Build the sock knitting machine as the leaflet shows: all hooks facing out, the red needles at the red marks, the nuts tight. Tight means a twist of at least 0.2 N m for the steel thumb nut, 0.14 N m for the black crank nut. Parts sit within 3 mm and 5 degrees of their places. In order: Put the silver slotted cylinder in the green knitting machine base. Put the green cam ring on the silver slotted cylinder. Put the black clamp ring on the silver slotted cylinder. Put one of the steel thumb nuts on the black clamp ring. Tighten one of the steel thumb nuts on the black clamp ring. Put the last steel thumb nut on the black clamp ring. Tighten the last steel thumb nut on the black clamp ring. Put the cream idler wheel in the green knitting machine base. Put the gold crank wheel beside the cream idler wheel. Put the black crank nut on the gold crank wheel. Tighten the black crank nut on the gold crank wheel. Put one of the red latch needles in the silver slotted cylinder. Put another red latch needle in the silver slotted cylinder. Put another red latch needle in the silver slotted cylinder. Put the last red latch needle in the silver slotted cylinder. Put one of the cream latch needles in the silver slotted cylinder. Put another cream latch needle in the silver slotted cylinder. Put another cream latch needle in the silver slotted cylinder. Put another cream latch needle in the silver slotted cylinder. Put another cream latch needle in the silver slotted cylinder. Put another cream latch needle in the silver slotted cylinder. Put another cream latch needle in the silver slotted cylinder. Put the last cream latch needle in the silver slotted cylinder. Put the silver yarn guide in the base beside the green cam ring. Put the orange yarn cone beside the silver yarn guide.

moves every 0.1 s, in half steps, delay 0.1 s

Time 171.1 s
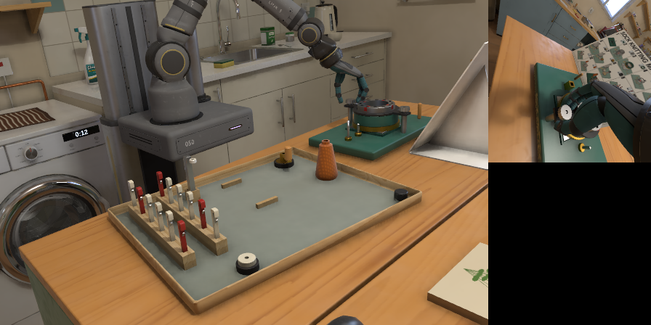C521 R564577557498600500600502500035t513516605i517563606m504563605e476483563

R506496498504384496500
R504498500504372496500m500499500
R504498500506362498500
R502496498506356498500
R500498496504352500500
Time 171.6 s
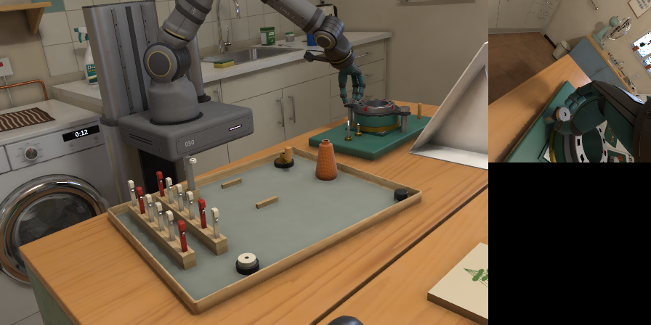C521 R565576557499600499568502573034t513516605i517563606m504562605e482487543

R500502494504352500500
R498504492502364500500t500504500i500495500m500496500e580602493
R498506492502404500500t500505500i500494500m500495500e558578503
Rt500505500i500494500m500495500
R498504498t500505500i500494500m500495500
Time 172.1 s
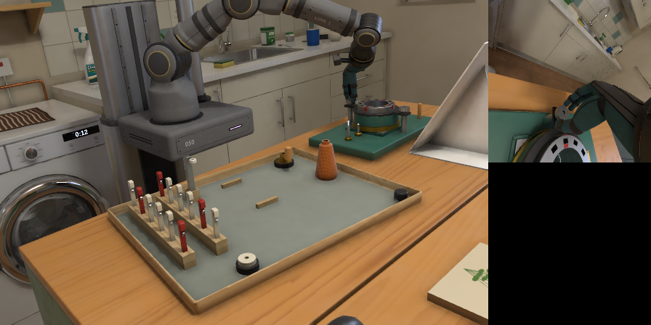C521 R565576557500600500488500599027t513519605i517558606m504559605e496504537

Rt500505500i500494500m500495500
Rt500505500i500499500m500495500
Rt500499500m500495500
Rt500502499i500497499m500499500
R498502498498514500500t500508498i500492498m500498499
R498502498500552500500t501513497i500490497m500497498
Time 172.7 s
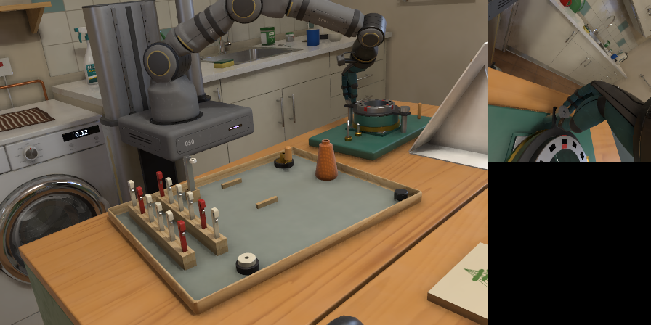C521 R565576557500600500483500599021t513521605i518556606m504553606e498506537

R498502498500596500500
R498502498500626500500
R498502498500642500500t503513497i499491498
R498502498500646500500t503515496i499491498m500497499
R498502498500646500500t504516495i499490497
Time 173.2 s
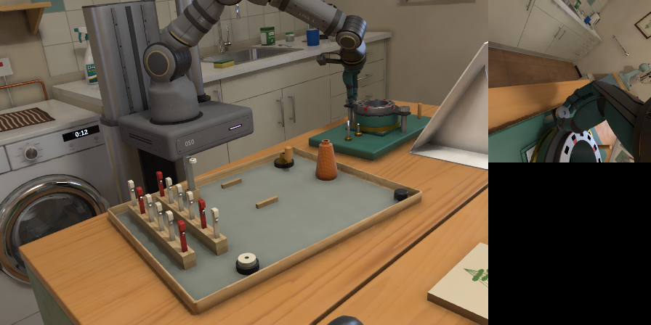C521 R565577557500600500539500592018t511522605i518554605m504552605e488494538

R498502498500638500500t504516496m500496499
R496504500500630500500
R496504500500618500500
R498504502500608498500
R498502502500600498500e480510643
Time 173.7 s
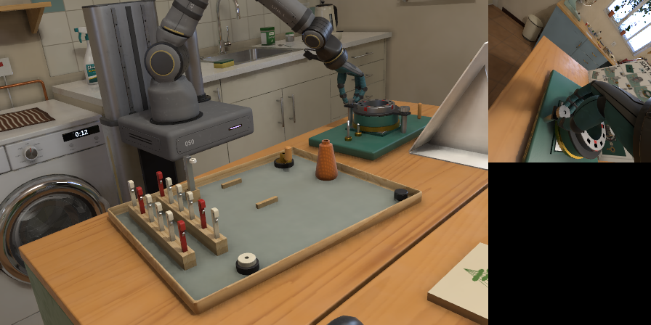C521 R564577556498600500597502524018t512523604i518555606m504553605e478483550

R498504504500604498500e481534665
R500504502498614500500
R502500502496626498500
R504496504494636498500
R504494506494644496500i499487496
